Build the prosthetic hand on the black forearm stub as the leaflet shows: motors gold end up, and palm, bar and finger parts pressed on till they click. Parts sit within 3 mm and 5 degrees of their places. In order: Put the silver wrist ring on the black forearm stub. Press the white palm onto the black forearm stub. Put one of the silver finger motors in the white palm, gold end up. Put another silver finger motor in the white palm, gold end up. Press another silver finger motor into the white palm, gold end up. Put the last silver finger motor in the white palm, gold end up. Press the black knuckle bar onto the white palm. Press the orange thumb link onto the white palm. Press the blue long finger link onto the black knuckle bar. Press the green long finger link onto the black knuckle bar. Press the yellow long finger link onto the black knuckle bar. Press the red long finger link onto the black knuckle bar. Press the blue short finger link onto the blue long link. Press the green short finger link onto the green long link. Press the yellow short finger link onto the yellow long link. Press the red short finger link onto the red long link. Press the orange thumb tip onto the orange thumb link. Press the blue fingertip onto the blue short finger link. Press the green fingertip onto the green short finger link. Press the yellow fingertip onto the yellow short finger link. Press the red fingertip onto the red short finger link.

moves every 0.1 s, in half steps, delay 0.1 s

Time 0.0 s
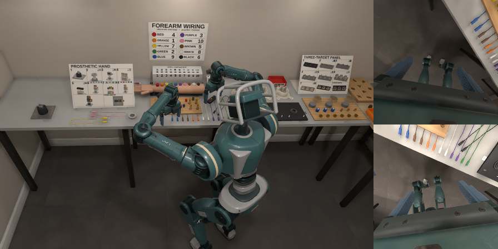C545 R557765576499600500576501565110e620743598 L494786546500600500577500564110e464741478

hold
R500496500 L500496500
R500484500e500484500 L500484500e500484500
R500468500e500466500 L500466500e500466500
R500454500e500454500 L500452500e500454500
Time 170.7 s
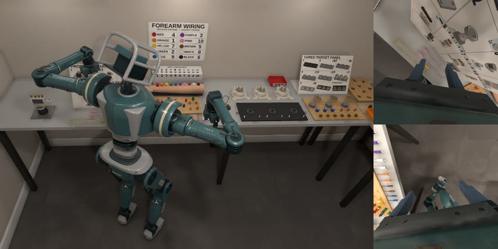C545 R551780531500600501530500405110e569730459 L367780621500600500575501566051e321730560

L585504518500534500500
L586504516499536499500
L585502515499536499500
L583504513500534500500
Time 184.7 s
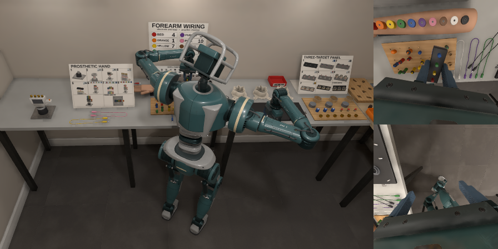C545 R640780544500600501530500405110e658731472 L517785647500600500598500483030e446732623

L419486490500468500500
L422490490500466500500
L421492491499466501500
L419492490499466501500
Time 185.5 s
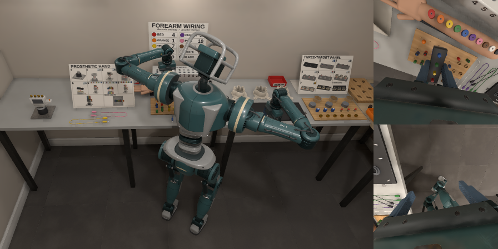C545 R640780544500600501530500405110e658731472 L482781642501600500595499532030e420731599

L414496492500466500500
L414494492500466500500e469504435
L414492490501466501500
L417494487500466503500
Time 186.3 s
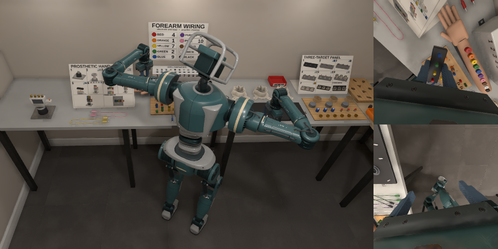C545 R640780544500600501530500405110e658732472 L446779637501600500567500574030e409732572

Re500498500 L412500474500470500500e495506443
L411500470500472500500
L410500468499472501500
L410500468500472503500
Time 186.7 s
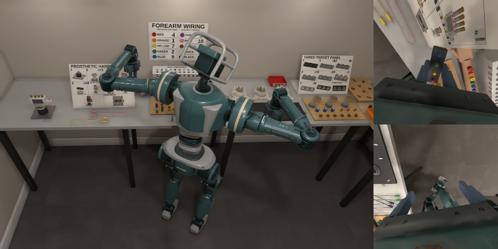C545 R640780544500600501530500405110e658731472 L427779632501600500548500588030e408732559

L411498467501472501500e502504456
L410496465500472500500
L407498465500470500500
L407502465499470501500e504502476
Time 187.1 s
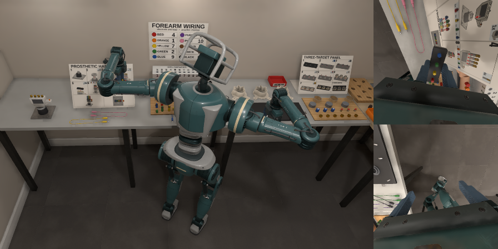C545 R640780544500600501530500405110e658732472 L407779625501600500529500596030e408732550

L408504467499472501500
L411506470500472500500
L414506470500474503500
L424504471500476503500
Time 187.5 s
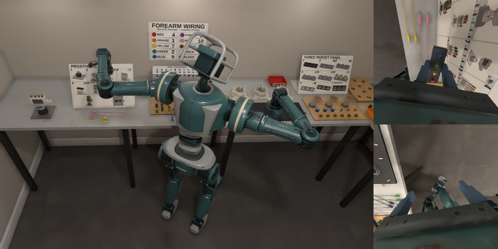C545 R640780544500600501530500405110e658731472 L388780618501600500508500600030e408732546

L442500478500482500500
L459500484500488500500e499502504
L479500493
hold
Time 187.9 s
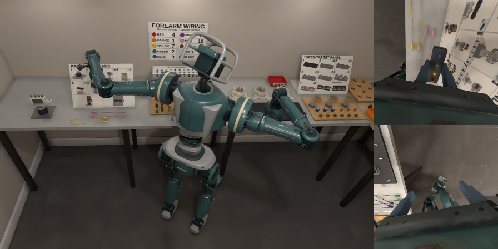C545 R640780544500600501530500405110e658732472 L374780613501600500494500600030e408732546

L500498500500498500500
hold
hold
hold
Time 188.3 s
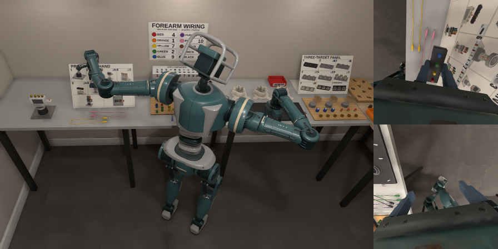C545 R640780544500600501530500405110e658732472 L373780612501600500492500600030e408732546

B498502500
B496506500
B493510500
B491514500
B488517500
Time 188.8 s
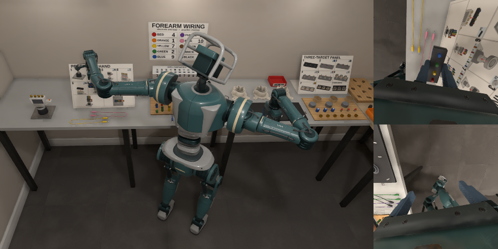C545 R638780544500600501530500405110e655732471 L371780612501600500492500600030e406732546

B485521499
B483524499
B481528500
B479530500
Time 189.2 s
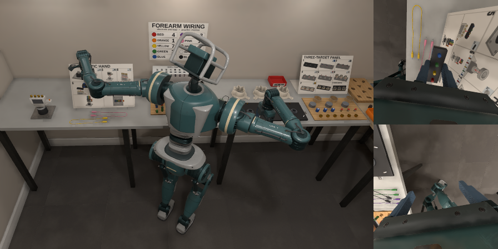C545 R627780542500600501530500405110e645732470 L361780611501600500493500600030e395732545

B477533500
B476535499
B475536499
B474537499
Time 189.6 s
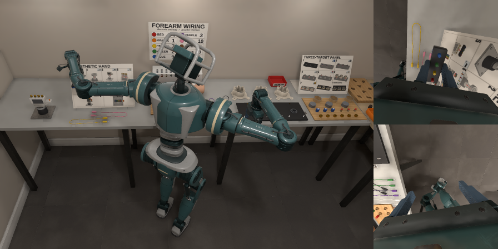C545 R610780540500600501530500405110e628732467 L344780609501600500493500600030e379732543

B473539500
L500500500 B473539500
B473539500
B473538499
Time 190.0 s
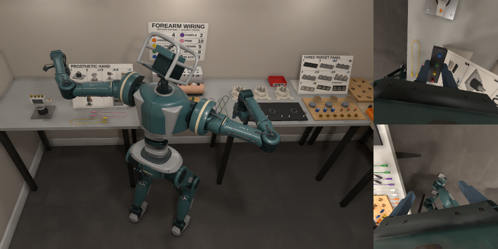C545 R591780537500600501530500405110e608732465 L324780607501600500493500600030e359732540

B474538499
B475536499
B476535500
B477533500
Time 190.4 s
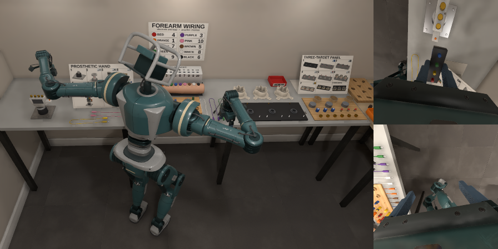C545 R571780534500600501530500404110e588732462 L305780604501600500493500600030e339732538

B479530500
B481527499
B483524499
B485521500
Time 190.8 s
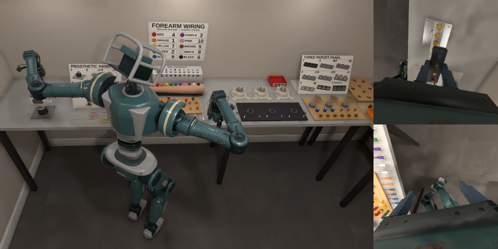C545 R555780532500600501529500404110e572732460 L289780603501600500493500600030e324732536

B488518500
B490514500
B493510500
B496506500
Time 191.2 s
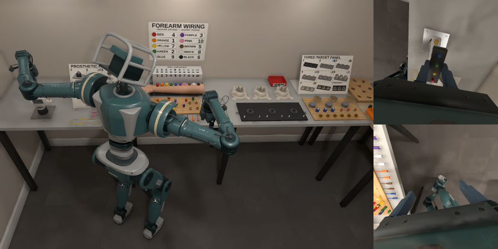C545 R546780531500600501529500404110e563732458 L279780602501600500493500600030e314732535

hold
hold
hold
hold
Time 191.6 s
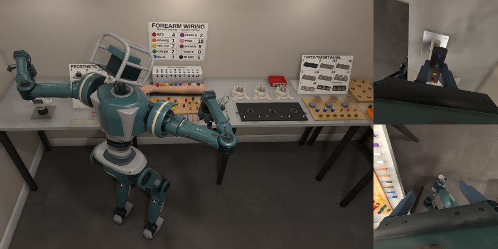C545 R544780531500600501529500404110e561732458 L278780601501600500493500600030e312732535

hold
L500504500
L500508497
L499514496
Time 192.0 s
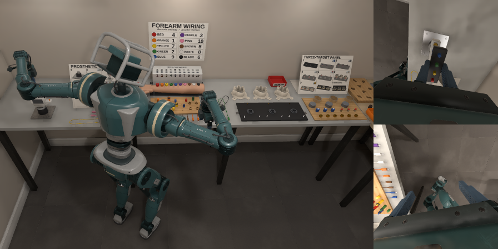C545 R544780531500600501529500404110e561732458 L278780601501600500493500600030e312732535

L500520494
L501524493500498500500
L501526493
L500526494
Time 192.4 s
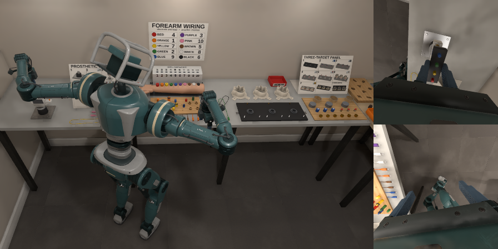C545 R544780531500600501529500404110e561732458 L278785600501600500492500600030e312733534

L501526496
L501524496
L500522497
L501518499
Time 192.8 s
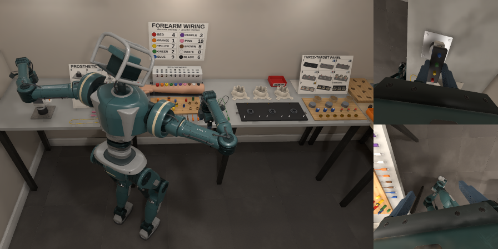C545 R544780531500600501529500404110e561732458 L278790599501600500492500600030e313734533

L500512500
hold
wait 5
L500502500
hold
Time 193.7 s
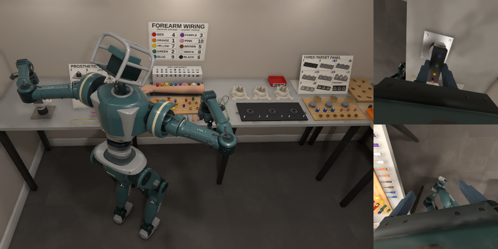C545 R544780531500600501529500404110e561732458 L278793599501600500492500600030e313735532

L499504501
L500504503e500510503
L500506503
L499506501
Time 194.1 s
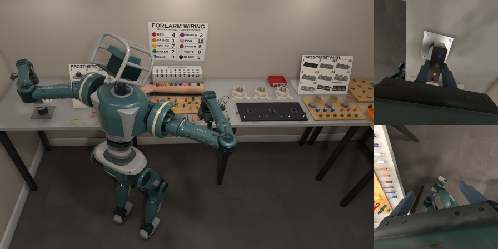C545 R544780531500600501529500404110e561732458 L278793599501600500492500600030e313736533

L499506499
L500506500
L500506500
L500506500
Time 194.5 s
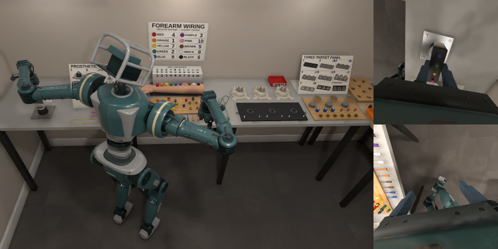C545 R544780531500600501529500404110e561732458 L278795599501600500492500600030e313736533

L500504500
L500504500
L500506500
L500506500
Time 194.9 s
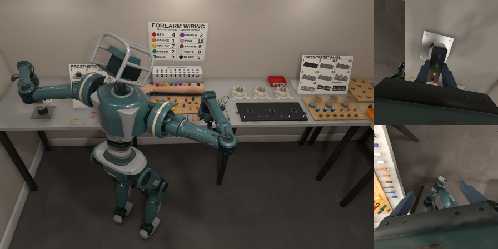C545 R544780531500600501529500404110e561732458 L278796599501600500492500600030e313737533

L500506500
L500508500
L500500500
hold
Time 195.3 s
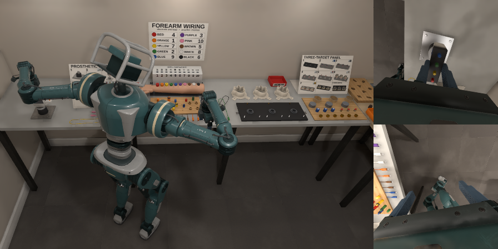C545 R544780531500600501529500404110e561732458 L278797599500600500492500600030e313737533

hold
hold
hold
hold
hold
L501498499
hold
L501496499
L501494499
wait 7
L501496499500500500514
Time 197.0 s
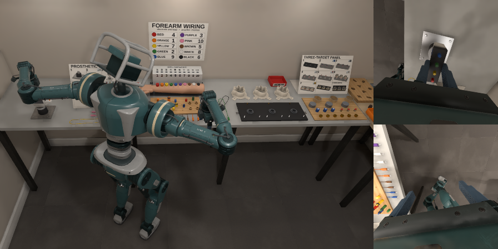C545 R544780531500600500529500404110e561732458 L278797599500600500492500600030e313737533

L501498499
hold
hold
L499492501
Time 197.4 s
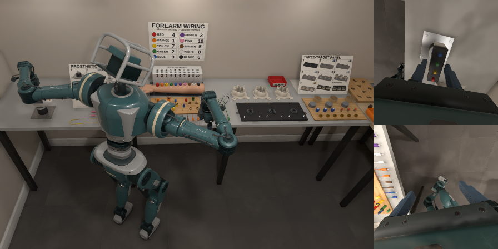C545 R544780531500600501529500404110e561732458 L278796599500600500492500600044e313736533

L501480501
L500466500
L500458500
L500454500
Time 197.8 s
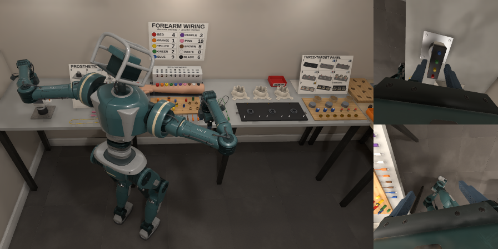C545 R544780531500600501529500404110e561732458 L278792599500600500492500600044e313735533

L500456500
L500464500e500494503
L500474500
hold
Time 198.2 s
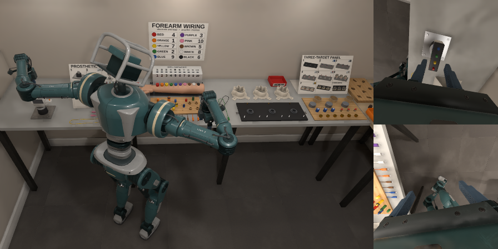C545 R544780531500600501529500404110e561732458 L278783599500600500492500600044e312732533

L500496500
hold
hold
hold
L514500503500500500492
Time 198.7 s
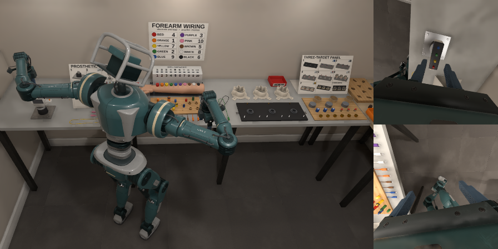C545 R544780531500600501529500404110e561732458 L278781599500600500492500600044e312732533

L531498509
L552496513
L569496519
L580498522e500506497
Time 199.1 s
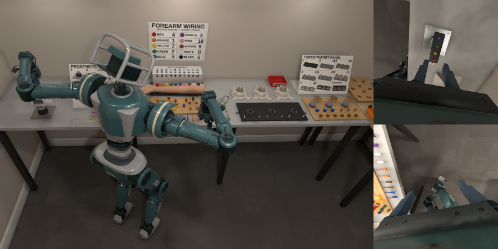C545 R544780531500600501529500404110e561732458 L286781601500600500492500600036e313731532

L588498526
L590498526
L593498523
L593498523e496504518
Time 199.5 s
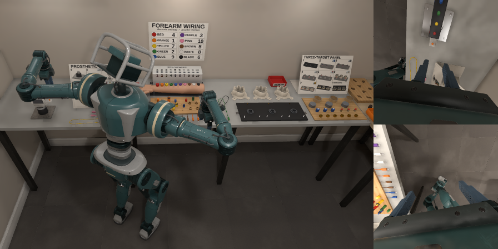C545 R544780531500600500529500404110e561732458 L305781607500600500492500600036e313732532

L592498525
L592498525
L590498523e496502538
L590498523
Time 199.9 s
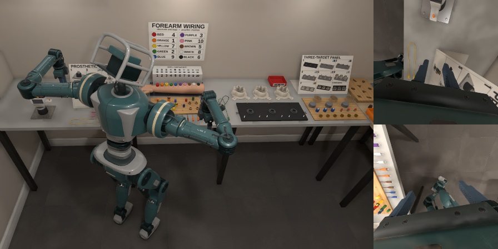C545 R544780531500600501529500404110e561732458 L325780611500600500492500600036e312732537

L589500525
L590502526
L589502527
L589500527
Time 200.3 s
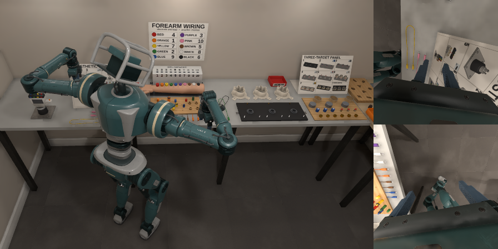C545 R544780531500600501529500404110e561732458 L344780617500600500492500600036e312731548

L590498529
L592498527
L592498525
L592500525
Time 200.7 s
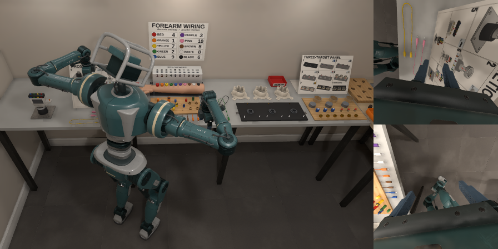C545 R544780531500600501529500404110e561732458 L364780623500600500492500600036e314731564

L592502522
L592504522
L590506520501498499500
L589506519500496500500
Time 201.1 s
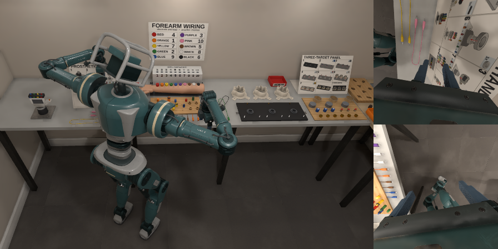C545 R544780531500600501529500404110e561732458 L383780627500600500492500600036e321732582

Re500498500 L589508516500496500500e553498574
L592510513500496500500
L592512510501494499500
L595514508
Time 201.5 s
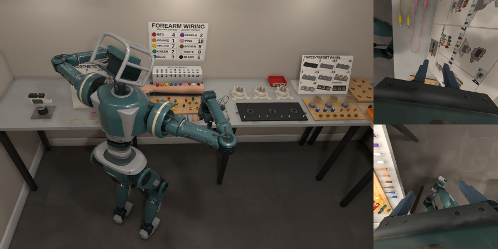C545 R544780531500600501529500404110e561732458 L403782630500600500489500599036e333732598

L595512508501496499500
L596510509500494500500
L595510511500494500500
L592516516501496499500
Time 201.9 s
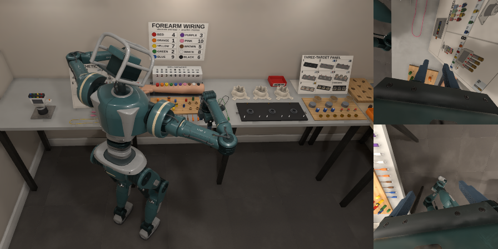C545 R544780531500600500529500404110e561732458 L423785632500600499485501599036e349733611

L588522520501496499500e580500536
L585528523
L583530527
L580538530
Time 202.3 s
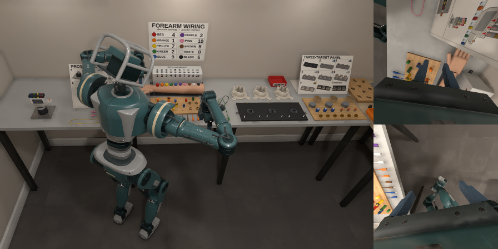C545 R544780531500600500529500404110e561733458 L442790636500600500482500598036e367734619

L576540532
L569540533
L561536533
L546528527
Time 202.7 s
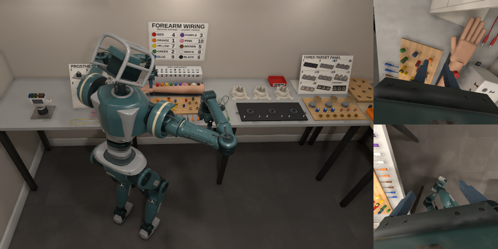C545 R544780531500600501529500404110e561732458 L458798643500600500482500598036e384738622

L532522519
L515512510
hold
hold
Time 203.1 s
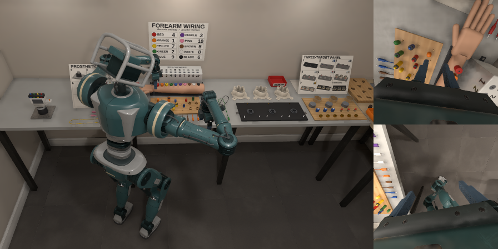C545 R544780531500600501529500404110e561732458 L464802646500600500482500598036e393740622

L500500500
B500500499
B503496489
B507491472
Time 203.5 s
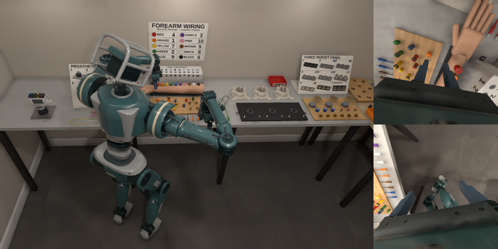C545 R544780531500600501529500404110e561733458 L464802646500600500483500598036e393740622

B511486457
B511485454
B509488463
B504494482
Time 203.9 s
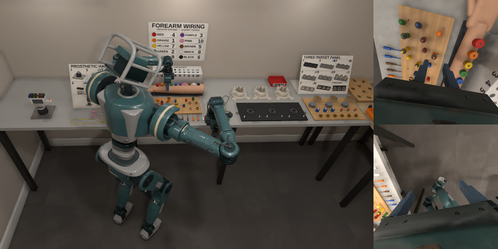C545 R553780518500600501518500402110e561733446 L488802642500600500495500600036e412740626

hold
hold
hold
hold
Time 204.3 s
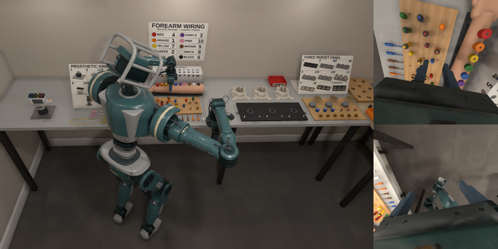C545 R554780516500600501516500401110e561733442 L491802642500600500496500600036e418740627

hold
hold
L499506501
L497512500
L494520500
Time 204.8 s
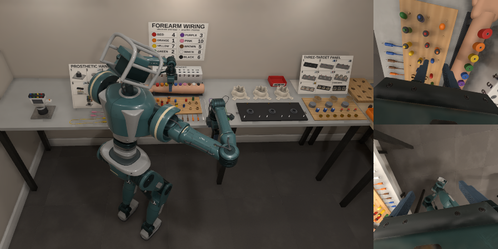C545 R554780516500600500516500401110e561733442 L491802642500600500496500600036e417741627

L493524501
L493530501
L493530501
L493532501
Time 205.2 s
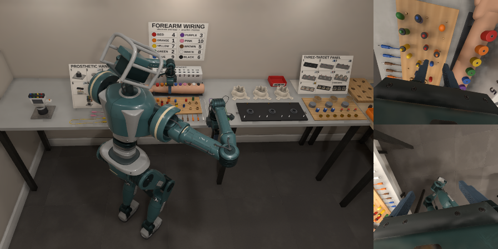C545 R554780516500600500516500401110e561733442 L490807642500600500496500600036e416743627

L494532500
L497530500
L500528500
L500522500
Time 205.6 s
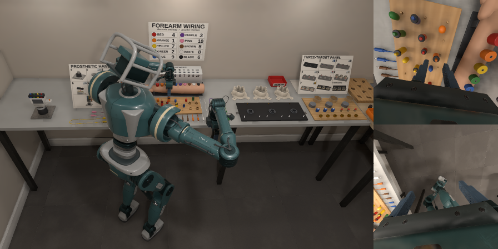C545 R554780516500600500516500401110e561733442 L488814642500600500496500600036e416746627

L500514500
L500508500
hold
hold
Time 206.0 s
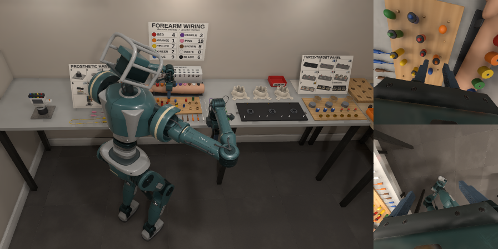C545 R554780516500600500516500401110e561733442 L488818642500600500496500600036e416748626

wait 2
L500500500500500500496
L500502500
L497506500
L497508500
